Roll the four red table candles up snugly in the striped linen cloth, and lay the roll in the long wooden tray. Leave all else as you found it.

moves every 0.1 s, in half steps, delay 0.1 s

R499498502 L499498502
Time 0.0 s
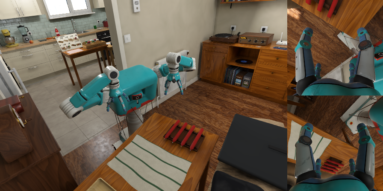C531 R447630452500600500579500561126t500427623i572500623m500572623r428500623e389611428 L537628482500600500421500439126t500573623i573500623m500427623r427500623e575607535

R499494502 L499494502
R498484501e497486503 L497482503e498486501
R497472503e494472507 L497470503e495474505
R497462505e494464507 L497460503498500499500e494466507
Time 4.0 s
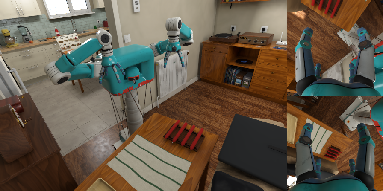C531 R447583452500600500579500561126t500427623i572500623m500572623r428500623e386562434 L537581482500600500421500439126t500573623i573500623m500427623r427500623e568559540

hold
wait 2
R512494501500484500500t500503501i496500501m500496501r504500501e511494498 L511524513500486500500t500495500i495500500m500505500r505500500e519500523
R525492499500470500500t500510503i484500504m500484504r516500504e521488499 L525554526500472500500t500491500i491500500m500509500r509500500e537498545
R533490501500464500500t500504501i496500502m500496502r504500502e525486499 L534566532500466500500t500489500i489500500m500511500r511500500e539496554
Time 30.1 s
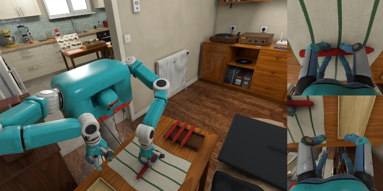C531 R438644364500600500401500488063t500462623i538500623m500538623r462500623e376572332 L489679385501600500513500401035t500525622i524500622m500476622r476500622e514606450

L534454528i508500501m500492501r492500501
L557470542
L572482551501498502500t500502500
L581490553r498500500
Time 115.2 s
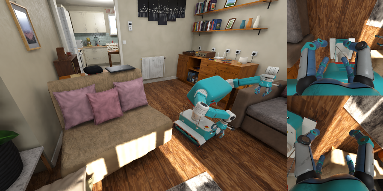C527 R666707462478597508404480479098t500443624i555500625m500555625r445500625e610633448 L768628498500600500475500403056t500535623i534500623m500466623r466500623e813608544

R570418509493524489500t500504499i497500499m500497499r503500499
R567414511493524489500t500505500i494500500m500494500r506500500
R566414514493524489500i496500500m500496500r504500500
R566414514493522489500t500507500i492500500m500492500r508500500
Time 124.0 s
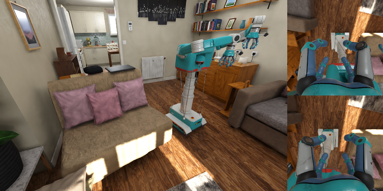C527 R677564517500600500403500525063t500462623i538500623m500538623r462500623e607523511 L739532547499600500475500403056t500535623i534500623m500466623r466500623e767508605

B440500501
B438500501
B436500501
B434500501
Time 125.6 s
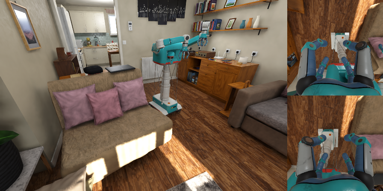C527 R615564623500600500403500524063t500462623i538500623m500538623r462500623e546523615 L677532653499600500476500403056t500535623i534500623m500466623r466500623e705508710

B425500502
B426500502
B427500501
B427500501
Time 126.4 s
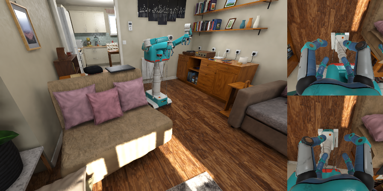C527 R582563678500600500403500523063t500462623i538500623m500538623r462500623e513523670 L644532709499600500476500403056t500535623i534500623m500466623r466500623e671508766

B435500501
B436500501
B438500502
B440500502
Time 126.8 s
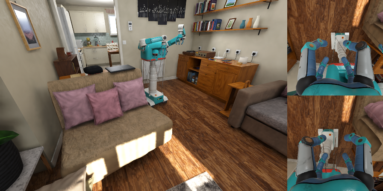C527 R567564703500600500403500523063t500462623i538500623m500538623r462500623e498523695 L629532733499600500476500403056t500535623i534500623m500466623r466500623e656509791

B442500501
B445500501
B448500502
B451500502
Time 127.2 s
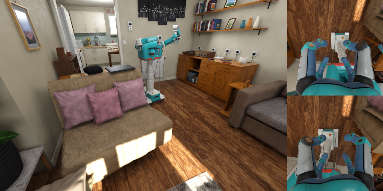C527 R555563722500600500403500523063t500462623i538500623m500538623r462500623e484523716 L617532753499600500477500403056t500535623i534500623m500466623r466500623e643509813

B453500502
B456500501
B459500501
B463500501
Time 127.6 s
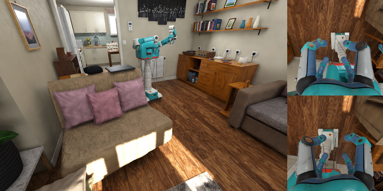C527 R543563742500600500403500523063t500462623i538500623m500538623r462500623e474523734 L605532773499600500477500403056t500535623i534500623m500466623r466500623e632509831

B466500501
B469500501
B472500502
B475500502
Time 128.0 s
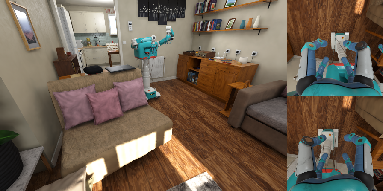C527 R536564754500600500403500523063t500462623i538500623m500538623r462500623e466523747 L598532785499600500477500403056t500535623i534500623m500466623r466500623e624509844

B479500501
B483500501
B486500501
B490500501
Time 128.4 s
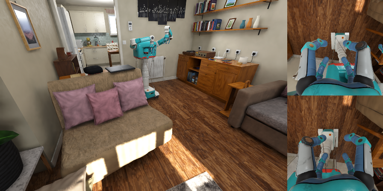C527 R532564761500600500403500523063t500462623i538500623m500538623r462500623e461523755 L593532792499600500477500403056t500535623i534500623m500466623r466500623e619509852

B494500500
B497500500
B498500497
B498500492
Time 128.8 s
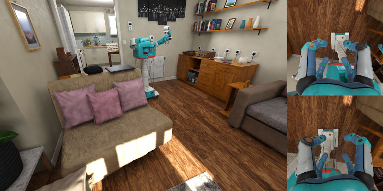C527 R530564764500600500403500522063t500462623i538500623m500538623r462500623e459523758 L592532795499600500477500403056t500535623i534500623m500466623r466500623e617509855

B497500484
B495500476
R497496503 B492499469
B491498464
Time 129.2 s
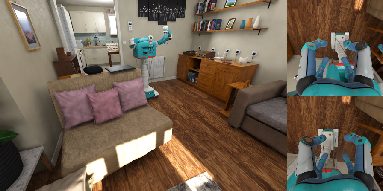C527 R525564764500600500404500527063t500462623i538500623m500538623r462500623e455523761 L588532793499600500473500404056t500535623i534500623m500466623r466500623e616508853

L499496502 B490497457
B488496451
R498498501 L497498499 B486495444
R497496503 B485493436
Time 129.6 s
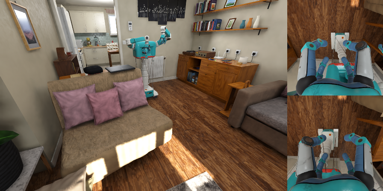C527 R513564767500600500407500536063t500462623i538500623m500538623r462500623e441523771 L578532789499600500464500407056t500535623i534500623m500466623r466500623e611508846

B483492426
R498498501500502500500 B482491418
L498496501500502500500 B481489409
R497496499 B480488403
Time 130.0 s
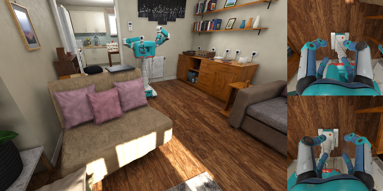C527 R493564774500600500413500550063t500462623i538500623m500538623r462500623e424523789 L561532786499600500450500413056t500535623i534500623m500466623r466500623e603508836

L498498501 B479486398
B479483396
L500498500 B479481393
B480479391
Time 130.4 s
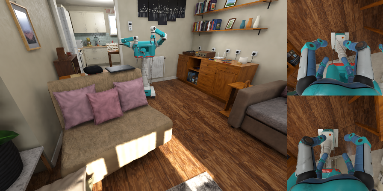C527 R468563787500600500427500568063t500462623i538500623m500538623r462500623e404523817 L537532784500600501432500427056t500535623i534500623m500466623r466500623e589509824

R499498501 L499496501 B481477391
B482474390
B481473390
B482470390
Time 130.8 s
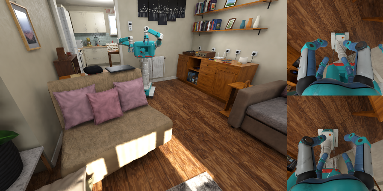C527 R445564808500600500446500584063t500462623i538500623m500538623r462500623e389523852 L510532787500600501416500446056t500535623i534500623m500466623r466500623e570508814

B482468392
B482466393
B482463395
B482461398
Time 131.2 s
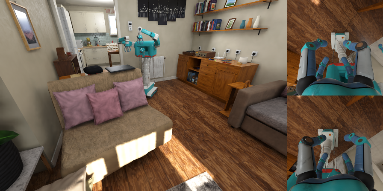C527 R424564835500600500471500596063t500462623i538500623m500538623r462500623e383523888 L482532797500600501404500471056t500535623i534500623m500466623r466500623e550508807

B483459401
R500496500 B483456404
B484454407
B485452413
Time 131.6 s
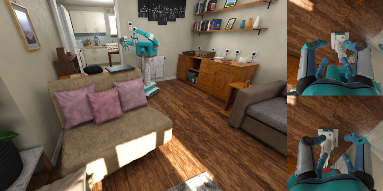C527 R414564858500600500491500600063t500462623i538500623m500538623r462500623e386523920 L463532809500600501400500492056t500535623i534500623m500466623r466500623e531508805

B486450417
B486448422
B487446428
B489445434
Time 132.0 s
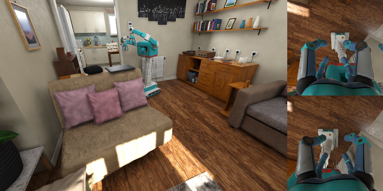C527 R409564877500600500507500600063t500462623i538500623m500538623r462500623e391523944 L450532821500600501400500508056t500535623i534500623m500466623r466500623e515508805

B490443440
L500498500 B491442450
B493440461
R504496499 B494439470
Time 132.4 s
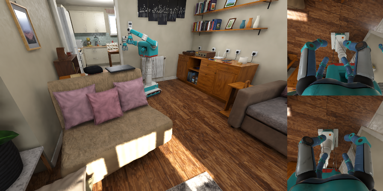C527 R407564890500600500519500598063t500462623i538500623m500538623r462500623e397523959 L440532829500600501402500519056t500535623i534500623m500466623r466500623e504508807

B497437495
R503498495 L502498493500498500500
R503494497500498502500
hold
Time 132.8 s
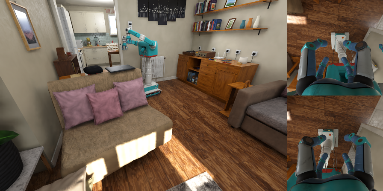C527 R404564894500600500524500597063t500462623i538500623m500538623r462500623e400523967 L435532832501600501403501523056t500535623i534500623m500466623r466500623e494508807

hold
hold
L497498507
R502498502
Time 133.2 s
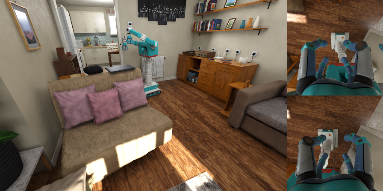C527 R405563894499600500522500597063t500462623i538500623m500538623r462500623e399523964 L436532833500600501403500523056t500535623i534500623m500466623r466500623e498508807

hold
hold
B500500499
R501496504 L501498504 E511500
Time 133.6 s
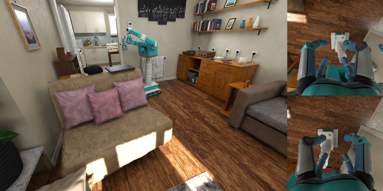C527 R406564892499600500521500598063t500462623i538500623m500538623r462500623e399523963 L438531831500600501402500521056t500535623i534500623m500466623r466500623e499508807

R495500505500502500500 L491500504500502500500 E536500
R499500513500502500500 L491498508500502498500 E569500
R507492507 L507490507 E601500
R506494495 L510496497 E624500
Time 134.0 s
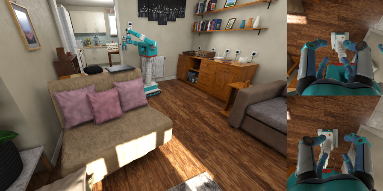C527 R404564895499600500524500597063t500462623i538500623m500538623r462500623e399523966 L434532833501600500403501524056t500535623i534500623m500466623r466500623e495508808

R500500492500498500500 L504500494500498500500 E634500
R499500496 E629500
R503496499 L506496500 E611500
E580500
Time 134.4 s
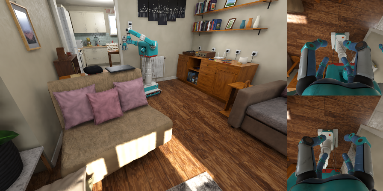C527 R405564894499600500523500597063t500462623i538500623m500538623r462500623e400523966 L435532833501600500403501524056t500535623i534500623m500466623r466500623e496508807

hold
hold
hold
hold
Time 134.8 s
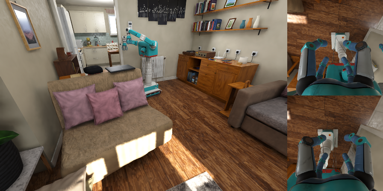C527 R405564894499600500523500597063t500462623i538500623m500538623r462500623e400523965 L436532832501600500403501524056t500535623i534500623m500466623r466500623e496508807

hold
hold
hold
B501499501
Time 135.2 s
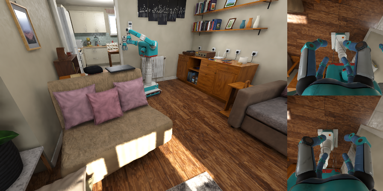C527 R405564894499600500523500597063t500462623i538500623m500538623r462500623e400523965 L436532832501600500403501524056t500535623i534500623m500466623r466500623e496508807

B506499501
B514499500
B523499502
B531499505
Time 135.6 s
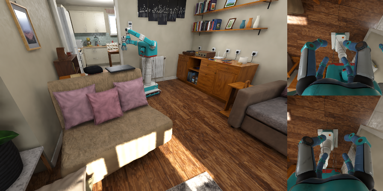C527 R401564893499600500524500597063t500462623i538500623m500538623r462500623e397523965 L431532831501600500403501525056t500535623i534500623m500466623r466500623e492508806

B538499508
B545500509
B551500508
B557500507
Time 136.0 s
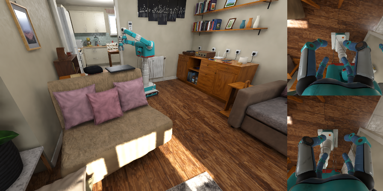C527 R385563885499600500525501597063t500462623i538500623m500538623r462500623e384523957 L415532823501600500403501526056t500535623i534500623m500466623r466500623e477508797

B562501507
B565501506
B568501505
B569502504
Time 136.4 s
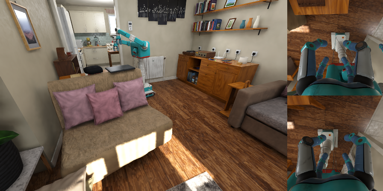C527 R364564873499600500525500597063t500462623i538500623m500538623r462500623e361523944 L394532811501600500403501526056t500535623i534500623m500466623r466500623e454509784

B569502503
L502496501 B569502502
B567502501
B563502500
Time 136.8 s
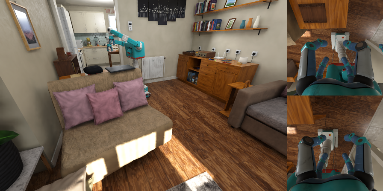C527 R338564857499600500525500597063t500462623i538500623m500538623r462500623e335523929 L368532795501600500403501526056t500535623i534500623m500466623r466500623e428508768

B559502499
B554502497
B548502496
B542502496
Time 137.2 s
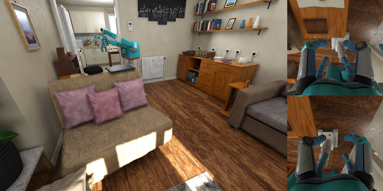C527 R313564842499600500525500597063t500462623i538500623m500538623r462500623e312523915 L343532780501600500403501526056t500535623i534500623m500466623r466500623e405508755

B534502495
B526502495
B518502494
B509502494
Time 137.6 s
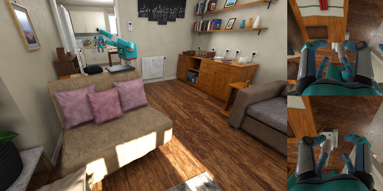C527 R302564836499600500525500597063t500462623i538500623m500538623r462500623e299523907 L332532774501600500403501526056t500535623i534500623m500466623r466500623e392508747

hold
hold
hold
R500498500
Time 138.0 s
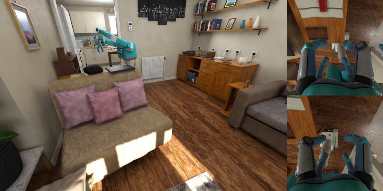C527 R300563836499600500526500597063t500462623i538500623m500538623r462500623e297523907 L329532774501600500404501527056t500535623i534500623m500466623r466500623e389508746

hold
hold
hold
hold
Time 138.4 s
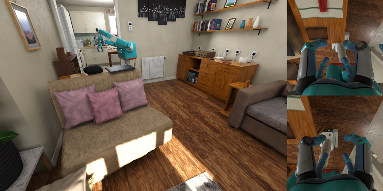C527 R300564836499600500526500597063t500462623i538500623m500538623r462500623e297523907 L329532773501600500404501527056t500535623i534500623m500466623r466500623e389508746

B500500500
R502502501 L502502501
R502512501e497520497 L502512501e498516499
R502524501e495538496 L502524501e497530497
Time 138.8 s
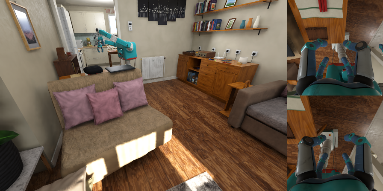C527 R300564836499600500526500597063t500462623i538500623m500538623r462500623e297523907 L329533774501600500404501527056t500535623i534500623m500466623r466500623e389509746

R502538501e494548498 L500536500e497540495
R500546500e494550498 L501544498e496544492
R502544501e494550498 L503544500e496546492
R503538500e494548498 L502540501e497544495
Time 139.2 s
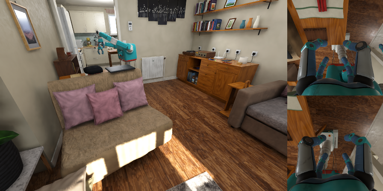C527 R300573836499600500526500597063t500462623i538500623m500538623r462500623e296533907 L329541773501600500404501527056t500535623i534500623m500466623r466500623e388517745

R502536501e494546498 L502536501e495542496
R502538501e494546498 L502536501e495542496
R502538501e494546498 L502538501e495544496
R502540501501500498500e493550496 L502542501501500498500e495546493
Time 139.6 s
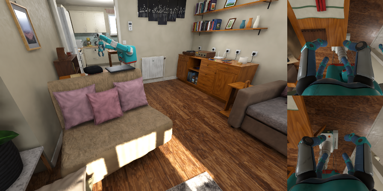C527 R300582836499600500526500597063t500462623i538500623m500538623r462500623e295544907 L329550773501600500404501527056t500535623i534500623m500466623r466500623e387527744

R502536501e493546496 L502536501e495542493
R502530501500500500500e494538498 L502530501e497536495
R503530500e494538498 L503530500e497536495
R503534500e494542498 L503534500e497540495
